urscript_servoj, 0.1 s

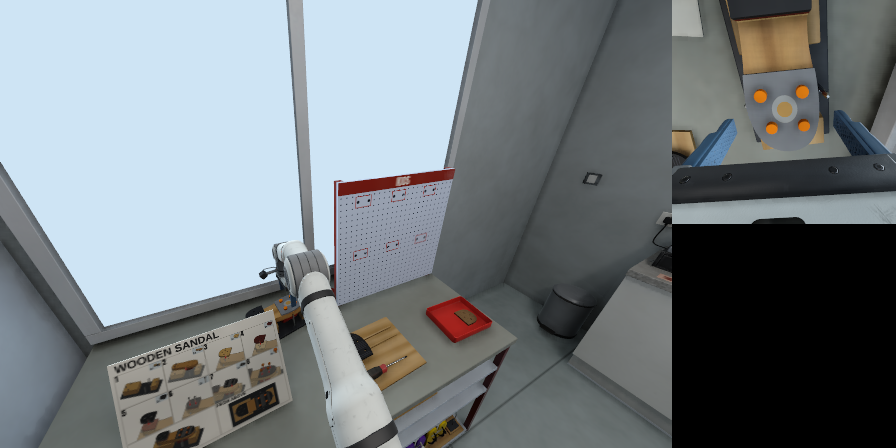R joints 1 62 57 0 61 -101, 776 -12 141, 1 0 -100, 99 16 1, 110. Torso joints 560. Base. Camera 7 112 843, 82 -38 -43, -42 -91 0
servoj([0.0181, 1.0761, 0.9889, 0.0048, 1.0660, -1.7549])
rq_move(0)
set_torso([0.560])
set_base([0.000, 0.000, 0.0000])

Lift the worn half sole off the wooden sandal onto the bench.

servoj([0.0187, 1.1036, 0.9819, 0.0022, 1.0513, -1.7587])
